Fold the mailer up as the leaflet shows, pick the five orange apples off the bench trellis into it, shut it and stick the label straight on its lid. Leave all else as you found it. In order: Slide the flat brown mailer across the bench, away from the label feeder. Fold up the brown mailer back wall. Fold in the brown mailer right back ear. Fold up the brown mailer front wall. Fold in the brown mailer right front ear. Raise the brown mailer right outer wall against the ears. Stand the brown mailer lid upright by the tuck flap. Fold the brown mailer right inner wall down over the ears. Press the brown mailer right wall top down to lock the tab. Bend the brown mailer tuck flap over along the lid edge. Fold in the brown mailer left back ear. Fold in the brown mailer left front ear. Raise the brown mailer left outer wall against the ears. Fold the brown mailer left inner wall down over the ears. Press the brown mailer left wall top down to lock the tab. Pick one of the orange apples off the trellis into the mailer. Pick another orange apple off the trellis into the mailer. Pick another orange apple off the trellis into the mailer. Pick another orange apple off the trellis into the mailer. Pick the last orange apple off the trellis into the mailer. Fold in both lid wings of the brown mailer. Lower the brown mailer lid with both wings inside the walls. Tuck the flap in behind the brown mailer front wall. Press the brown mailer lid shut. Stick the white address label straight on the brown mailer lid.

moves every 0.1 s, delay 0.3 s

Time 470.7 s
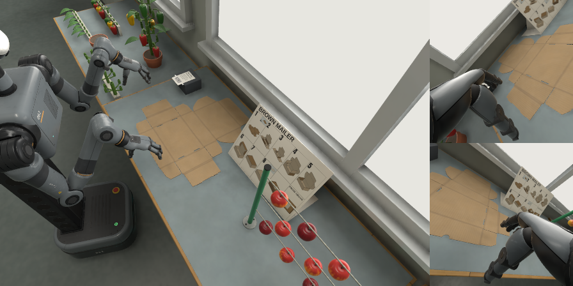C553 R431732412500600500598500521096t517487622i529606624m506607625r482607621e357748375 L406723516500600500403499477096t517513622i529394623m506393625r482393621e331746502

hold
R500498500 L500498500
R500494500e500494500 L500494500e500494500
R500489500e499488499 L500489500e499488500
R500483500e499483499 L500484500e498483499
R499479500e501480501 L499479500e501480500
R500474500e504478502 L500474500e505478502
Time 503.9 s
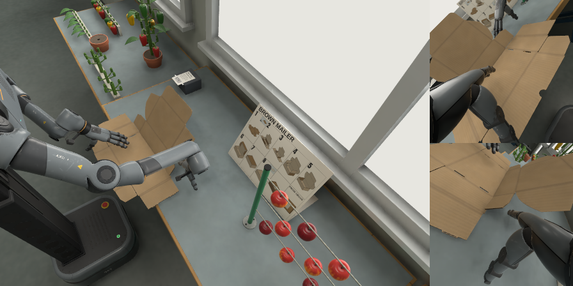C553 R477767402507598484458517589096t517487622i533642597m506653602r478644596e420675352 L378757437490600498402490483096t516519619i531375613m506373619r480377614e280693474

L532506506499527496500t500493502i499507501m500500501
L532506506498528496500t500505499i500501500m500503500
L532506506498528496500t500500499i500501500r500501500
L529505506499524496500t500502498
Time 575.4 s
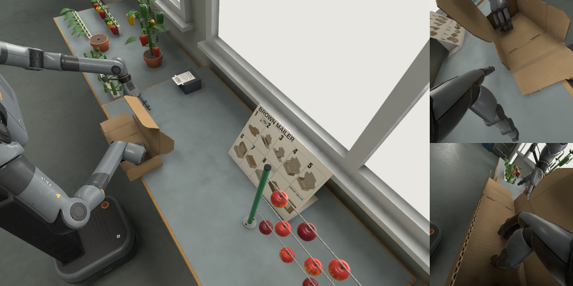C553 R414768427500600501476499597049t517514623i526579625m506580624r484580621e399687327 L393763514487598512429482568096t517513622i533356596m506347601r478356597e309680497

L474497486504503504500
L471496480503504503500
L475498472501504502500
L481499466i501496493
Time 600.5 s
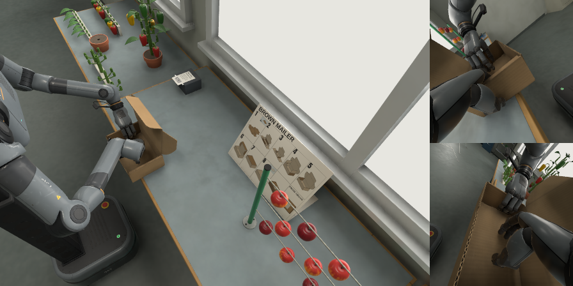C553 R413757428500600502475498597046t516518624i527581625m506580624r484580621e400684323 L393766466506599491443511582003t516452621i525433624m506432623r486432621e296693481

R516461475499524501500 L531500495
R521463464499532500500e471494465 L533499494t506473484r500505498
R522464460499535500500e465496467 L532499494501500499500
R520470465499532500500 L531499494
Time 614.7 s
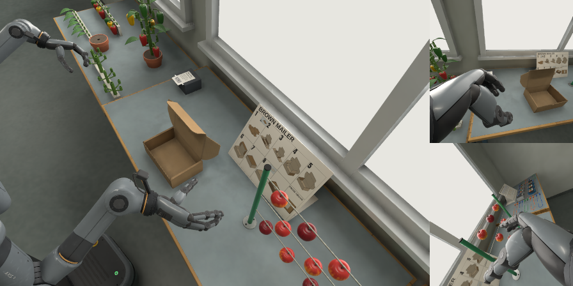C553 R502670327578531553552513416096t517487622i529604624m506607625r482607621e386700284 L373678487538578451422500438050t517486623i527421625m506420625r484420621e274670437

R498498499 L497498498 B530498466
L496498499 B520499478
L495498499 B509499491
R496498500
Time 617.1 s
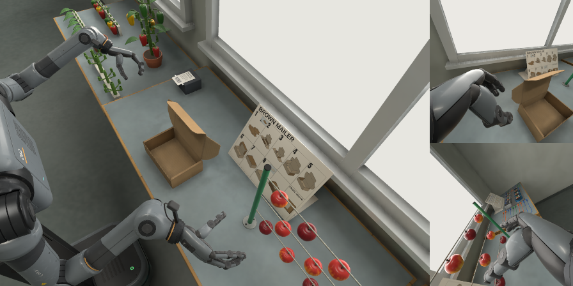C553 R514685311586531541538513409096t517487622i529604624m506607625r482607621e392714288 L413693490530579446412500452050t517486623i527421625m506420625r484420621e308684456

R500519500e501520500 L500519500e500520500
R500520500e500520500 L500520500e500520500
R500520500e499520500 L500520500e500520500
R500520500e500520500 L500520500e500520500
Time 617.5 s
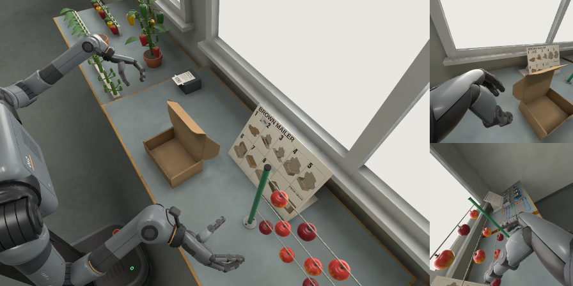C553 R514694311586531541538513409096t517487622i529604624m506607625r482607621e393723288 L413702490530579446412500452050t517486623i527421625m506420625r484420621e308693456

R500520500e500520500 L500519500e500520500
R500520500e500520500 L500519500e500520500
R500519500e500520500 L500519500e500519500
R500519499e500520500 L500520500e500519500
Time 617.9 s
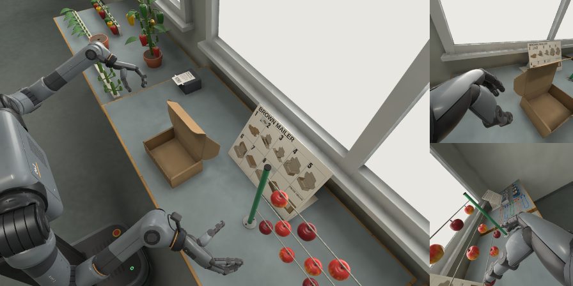C553 R514703311586531541538513409096t517487622i529604624m506607625r482607621e392732288 L413711490530579446412500452050t517486623i527421625m506420625r484420621e308702456

R500518500e501520500 L500519500e500519500
R500516500e503520499 L500515500e500519501
R500510500e504517499 L500510500e500515502
hold
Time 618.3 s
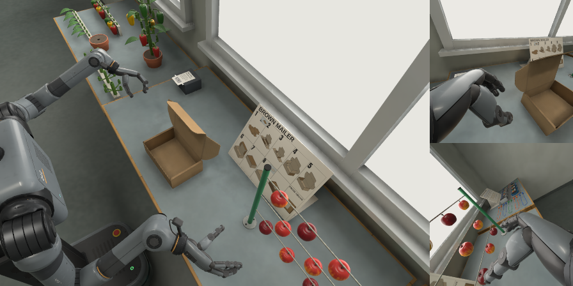C553 R514712311586531541538513409096t517487622i529604624m506607625r482607621e393740288 L413719490530579446412500452050t517486623i527421625m506420625r484420621e308711456

R500501500
hold
hold
hold
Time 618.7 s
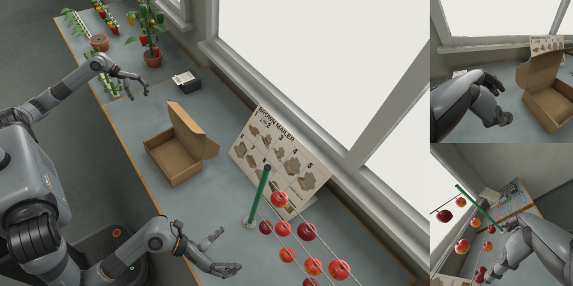C553 R515714311586531541538513409096t517487622i529604624m506607625r482607621e394745288 L413722490530579446412500452050t517486623i527421625m506420625r484420621e308715457

R500500500t501505502i500501500m500495500r500496500
Rt502516502i500502499m500486501r501489502
Rt502515502r502483503
Rt501506501i500498500m500490500r502483502
Rt499494499i499495501r502483501
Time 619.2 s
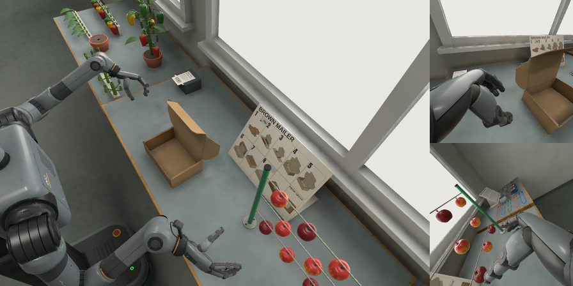C553 R514714311586531541538513409096t517489622i529605624m506605625r482605621e394745288 L413722490530579446412500452050t517486623i527421625m506420625r484420621e308715457

Rt499494499i499494501m500498499r502483499
Rt501506499i499493501r502483498
Rt501511500i499494501r501483497
Ri499494501r501484496
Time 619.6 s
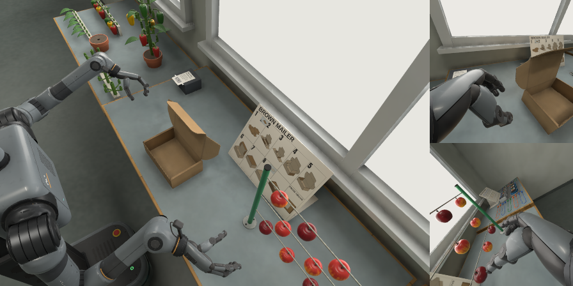C553 R514714311586531541538513409084t518497624i529602624m506592625r484584624e394745288 L413722490530579446412500452050t517486623i527421625m506420625r484420621e308715457

Ri499495500r501484495
Ri500496500r501485494
Rr501485493
Rr501486492
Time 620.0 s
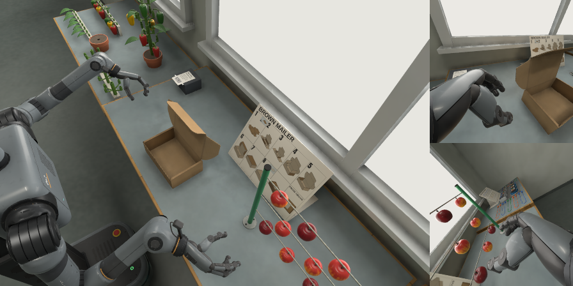C553 R514714311586531541538513409071t519506624i528595625m506592624r486563620e394745288 L413722490530579446412500452050t517486623i527421625m506420625r484420621e308715457

Rr501487491e503496484
Rr501489491e507490469
R500500499r500493492e509486465
Rr500496494e509484466
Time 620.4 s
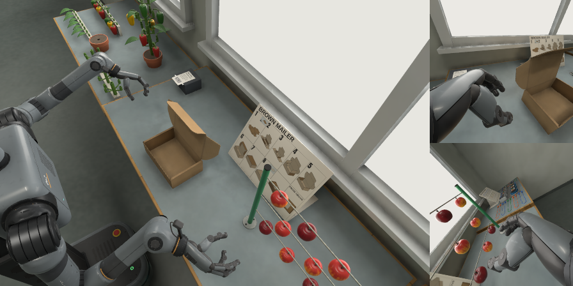C553 R514714311586531541538513409069t519506624i528592625m506592624r487544611e394744285 L413722490530579446412500452050t517486623i527421625m506420625r484420621e308715457

Rr500498495e510482467
Rr500498495e510480468
Rr500499495e508484477
R500500499r500499495
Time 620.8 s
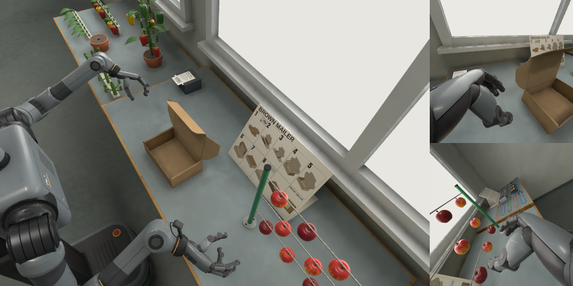C553 R514714311586531541538513409069t519506624i528592625m506592624r488535602e398737270 L413722490530579446412500452050t517486623i527421625m506420625r484420621e308715457

hold
hold
hold
R505484506
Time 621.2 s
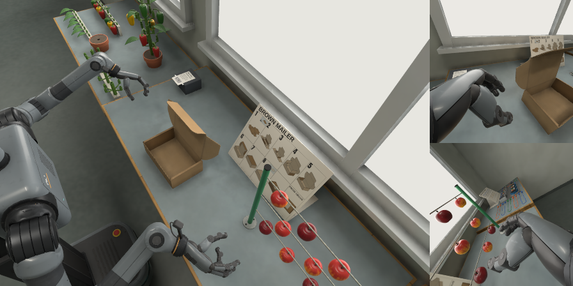C553 R514714311586531541539513409069t519506624i528592625m506592624r488534595e400733265 L413722490530579446412500452050t517486623i527421625m506420625r484420621e308715457

R510466513500499500500e532497507
R514452519500498500500e546492510
R517442522500497500500e556488516
R519440523500497500500e559483521
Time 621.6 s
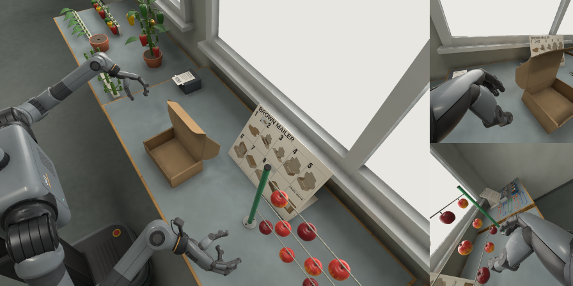C553 R516707314586531541539513409069t519506624i528592625m506592624r488533595e407733266 L413722490530579446412500452050t517486623i527421625m506420625r484420621e308715457

R520446523500498500500e555478523
R525466522500498500500e542480521
R530486520e528486519
R529500517e518492515
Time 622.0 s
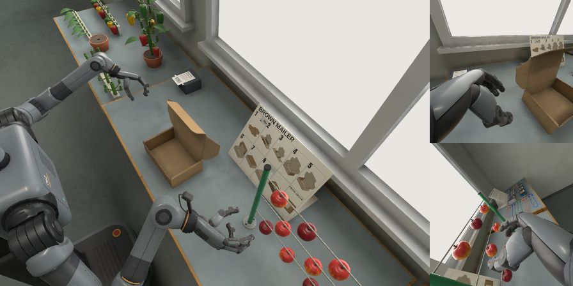C553 R525683324584531544542513410069t519506624i528592625m506592624r488533595e432725275 L413722490530579446412500452050t517486623i527421625m506420625r484420621e308715457

R524506513e511495511
R513506507
hold
hold
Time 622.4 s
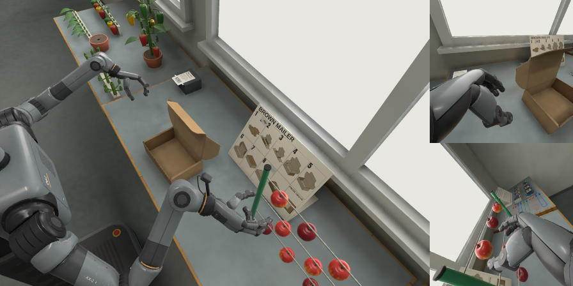C553 R537680332584531545543513411069t519506624i528592625m506592624r488533595e441721282 L413722490530579446412500452050t517486623i527421625m506420625r484420621e308715457

hold
hold
hold
R501501500
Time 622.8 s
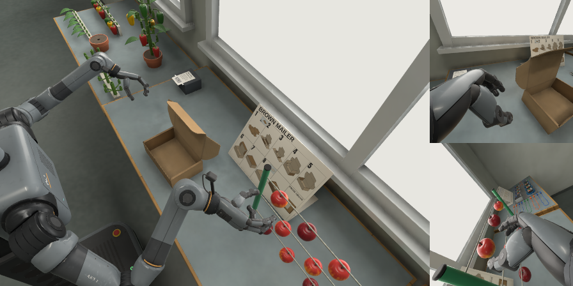C553 R538681332584531545543513411069t519506624i528592625m506592624r488533595e441721282 L413722490530579446412500452050t517486623i527421625m506420625r484420621e308715457

hold
hold
hold
R510504505
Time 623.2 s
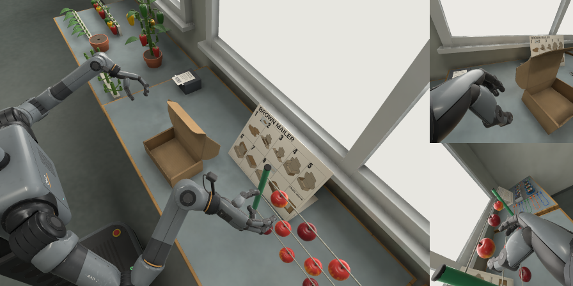C553 R538681332584531545543513411069t519506624i528592625m506592624r488533595e441721282 L413722490530579446412500452050t517486623i527421625m506420625r484420621e308715457

R520507510
R523508512
R522508512e509494510
R519507510e509494508
R517505508e508495508
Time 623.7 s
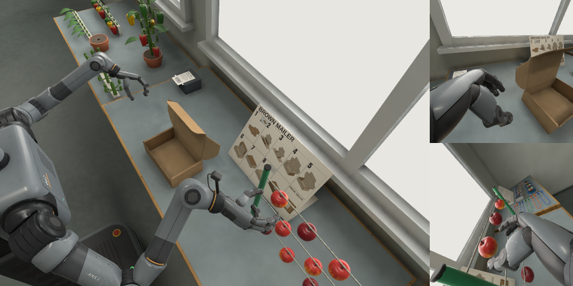C553 R543683335584531545543513411069t519506624i528592625m506592624r488533595e444720286 L413722490530579446412500452050t517486623i527421625m506420625r484420621e308715457

R516505508e507496509
R515504509e506495510
R512503507
R510500505
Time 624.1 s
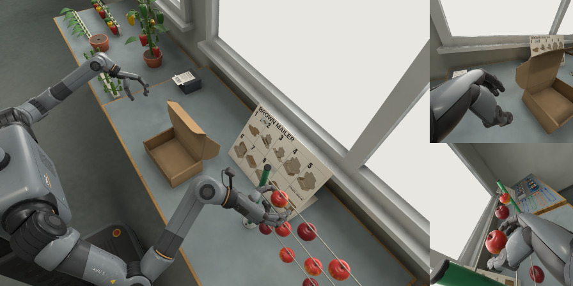C553 R552686339584531545543513411069t519506624i528592625m506592624r488533595e447717290 L413722490530579446412500452050t517486623i527421625m506420625r484420621e308715457

R505499502
hold
hold
hold
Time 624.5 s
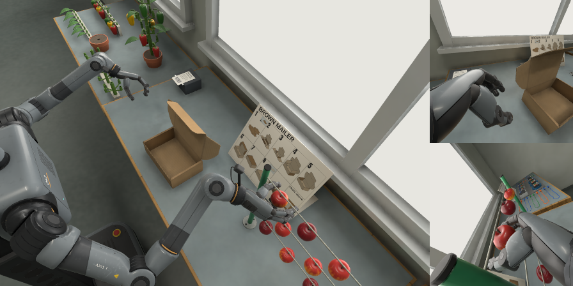C553 R557687342584531545543513411069t519506624i528592625m506592624r488533595e449716293 L413722490530579446412500452050t517486623i527421625m506420625r484420621e308714457

hold
Rt502510501i499495501m500495500
Rm500498501
Rt502509501i500498501m500498501
Rt501509500i500498501m500498501
Rt501509500i500498501m500498501
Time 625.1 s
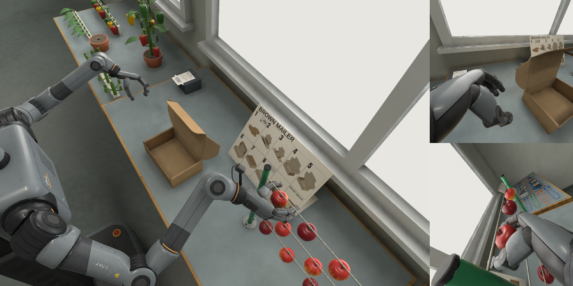C553 R557687342584531545543513411060t520512625i527588626m506589625r488533595e449716293 L413722490530579446412500452050t517486623i527421625m506420625r484420621e308714457

Rt501509500i500497501m500498501
Rt501509499i500496500m500498501
Rt501509499i500495500m500498501
Rt501509499i500495500m500498501
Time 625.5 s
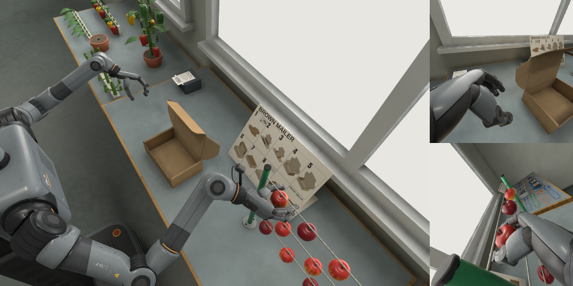C553 R557687342584531545543513411048t522522625i527586627m506587626r488533595e449716293 L413722490530579446412500452050t517486623i527421625m506420625r484420621e308714457

Rt501508499m500498501
Rt501508499m500498501
Rt501509498i500497500m500497500
Rt501509498m500497500
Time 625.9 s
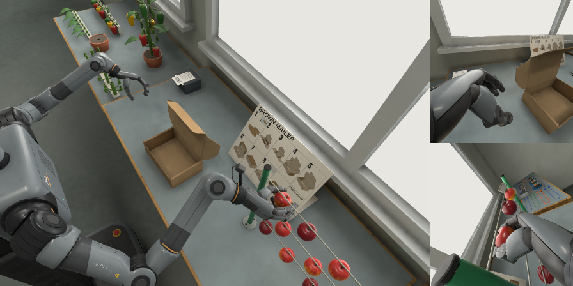C553 R557687342584531545543513411037t523530624i527582627m506585627r488533595e449716293 L413722490530579446412500452050t517486623i527421625m506420625r484420621e308714457

Rt501509498m500497500
R497499498t501509498m500497500
R492497495t501509498m500497501
R485494491
R478492488
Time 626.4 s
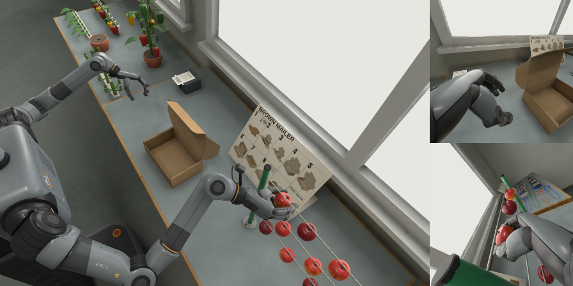C553 R557687342584531545543513411032t523534624i527584627m506581628r488533595e449716293 L413722490530579446412500452050t517486623i527421625m506420625r484420621e308714457

R471489484e490506482
R464487480e487506478
R460488480499499501500e484507478
R458490483497497501500e481507478
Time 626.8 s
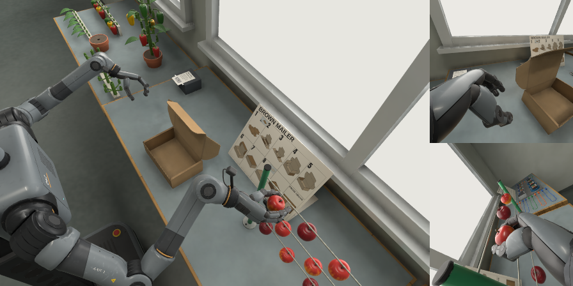C553 R547683337584531545543513411031t523534624i527585627m506579629r488533595e445719287 L413722490530579446412500452050t517486623i527421625m506420625r484420621e308715457

R462502496492490502500e480506476
R472518514485481504500e480503475
R479532529480475505500e482498475
R483539537478471505500e487493476
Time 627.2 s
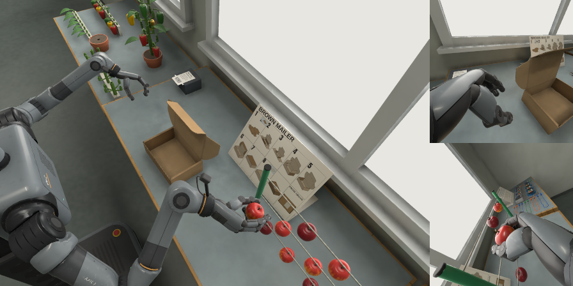C553 R530680331580534549549509414031t523534624i527585627m506579629r488533595e437722277 L413722490530579446412500452050t517486623i527421625m506420625r484420621e308715457

R484542541476469506500e495488480
R485543543475469506500e503484485
R485543544476468506500e510480491
R485543544476468507500e517479497
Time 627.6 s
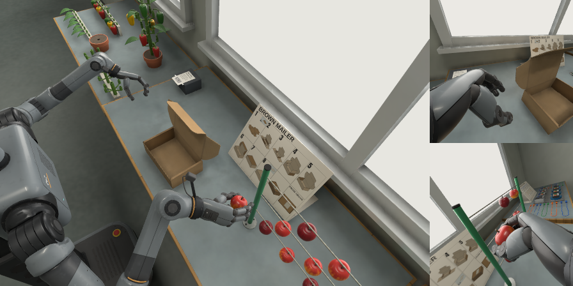C553 R521697346553559562580490441031t523534624i527585627m506579629r488533595e432719267 L413722490530579446412500452050t517486623i527421625m506420625r484420621e308715457

R484543544476469506500e523479506
R483542544476470506500
R478538543477472505500
R470534540479477504500
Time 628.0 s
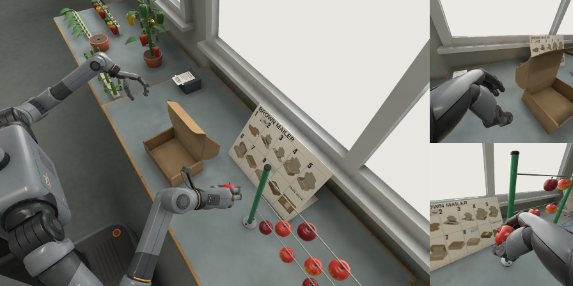C553 R512717365518584552598485490031t523534624i527585627m506579629r488533595e439710266 L413722490530579446412500452050t517486623i527421625m506420625r484420621e308715457

R460529537480482502500
R451523534482487500500
R447519532484490498500
R447517532485490498500
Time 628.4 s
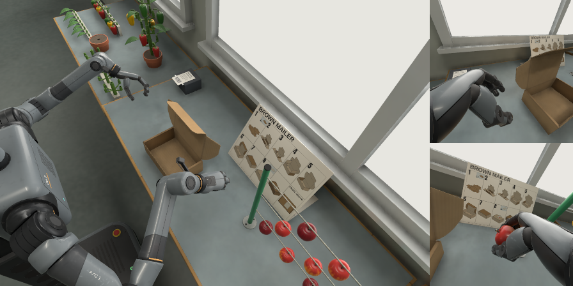C553 R498734381499597524596494528031t523534624i527585627m506579629r488533595e449708278 L414722490530579446412500452050t517486623i527421625m506420625r484420621e308715457

R451514535489488499500e508506538
R459510540493485499500e507503537
R466510541497486500500e503505535
R471513537499489500500e499507530
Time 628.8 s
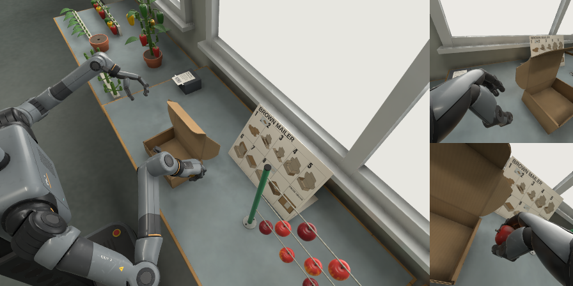C553 R476741395500600503590499544031t523534624i527585627m506579629r488533595e452712294 L413722490530579446412500452050t517486623i527421625m506420625r484420621e308715457

R476516528500492500500e497508523
R481516519e495508515
R488512510e496506508
R495506503
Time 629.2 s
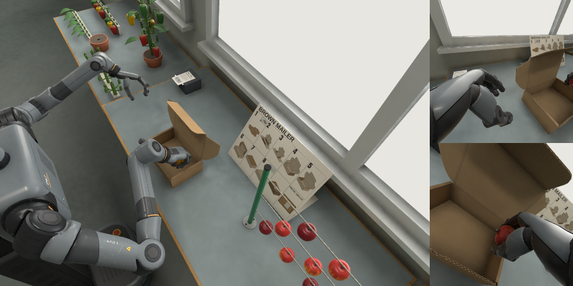C553 R462747411500600499581500559031t523534624i527585627m506579629r488533595e453714307 L413722490530579446412500452050t517486623i527421625m506420625r484420621e308715457

hold
hold
hold
hold
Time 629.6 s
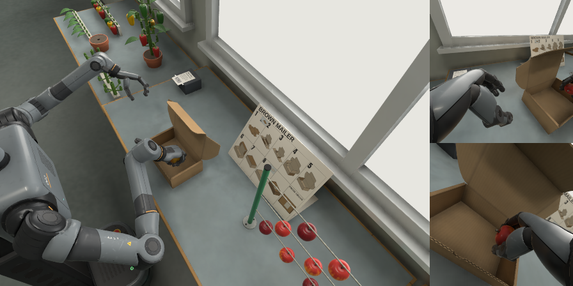C553 R459750413500600499580500560031t523534624i527585627m506579629r488533595e452716310 L413722490530579446412500452050t517486623i527421625m506420625r484420621e308715457

R505512502
R508525504
R506529503
R503527501501500500500
R502523500
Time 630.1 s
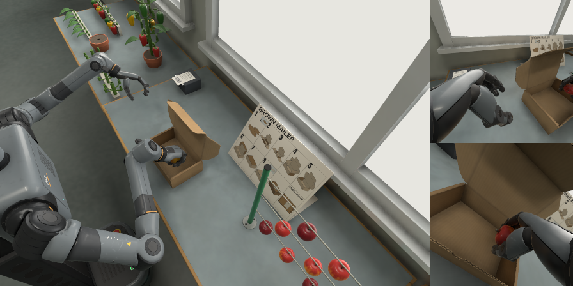C553 R461754414500600499580500560031t523534624i527585627m506579629r488533595e451717310 L413722490530579446412500452050t517486623i527421625m506420625r484420621e308715457

R501519500
R500511500
hold
hold
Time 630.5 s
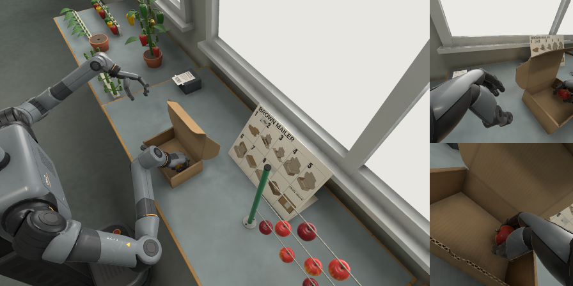C553 R462765414500600500580500560031t523534624i527585627m506579629r488533595e448720309 L413722490530579446412500452050t517486623i527421625m506420625r484420621e308715457

hold
hold
hold
R500499500
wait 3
Rt499494500i500505500m500502499
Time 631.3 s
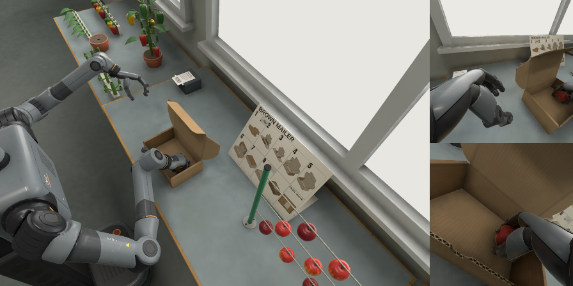C553 R462767414500600500580500560031t523534624i527585627m506579629r488533595e448720309 L413722490530579446412500452050t517486623i527421625m506420625r484420621e308715457

Rt498491501
Rt498491501i501505499m500502499
Rt499491501i500503500m500502499
Rt499491500i500501500m500502499
Rt499491500m500502499
Rt499491500i500502499m500502499
